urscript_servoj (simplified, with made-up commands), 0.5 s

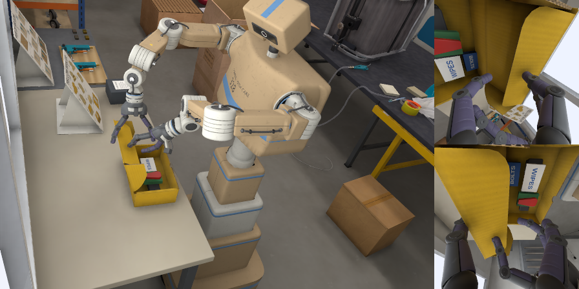R joints 96 1 -102 59 -66 19 -25, 476 -28 1006, 2 30 -95, -100 5 -1, 126, tips 0 -74 147, 0 74 146. L joints 95 4 -112 104 -55 -43 8, 466 12 997, 65 -27 -72, 76 17 62, 54, tips 0 37 147, 0 -34 147. Torso joints 583. Base. Camera 772 1043 1942, -41 -67 -62, -91 36 21
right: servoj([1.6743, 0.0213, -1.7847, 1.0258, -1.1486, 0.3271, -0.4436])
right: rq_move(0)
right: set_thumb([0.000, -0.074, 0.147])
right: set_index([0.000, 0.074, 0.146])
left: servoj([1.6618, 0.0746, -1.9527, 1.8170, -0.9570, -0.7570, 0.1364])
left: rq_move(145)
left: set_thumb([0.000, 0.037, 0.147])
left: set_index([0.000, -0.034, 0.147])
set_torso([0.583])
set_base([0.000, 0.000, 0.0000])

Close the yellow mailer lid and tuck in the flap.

right: servoj([1.6629, 0.1191, -1.7013, 1.3066, -1.1582, 0.1570, -0.2894])
right: rq_move(1)
right: set_thumb([0.000, -0.073, 0.147])
right: set_index([0.000, 0.074, 0.147])
left: servoj([1.6971, 0.1112, -1.8902, 1.8794, -1.0221, -0.6013, 0.1691])
left: rq_move(158)
left: set_thumb([0.000, 0.031, 0.146])
left: set_index([0.000, -0.035, 0.146])
set_base([0.000, 0.000, -0.0001])
